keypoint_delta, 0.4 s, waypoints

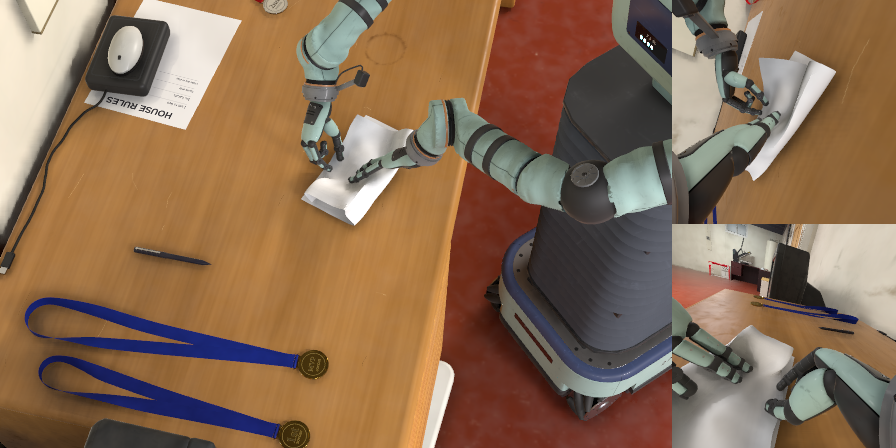R -96 1488 975, 37 86 -34, -66 -1 -75, 7, tips 14 25 104, 13 53 105, 5 36 63. L 22 1487 902, 3 93 -36, 92 -16 -36, 25, tips 47 -87 63, 22 -120 81, 4 -129 86. Camera 2253, -5 87 49, 100 6 0

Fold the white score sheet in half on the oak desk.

R501503500502499504496499497t496500500i500502500m500500500 L507493499539476479532494474t500500500i500500500m499500499
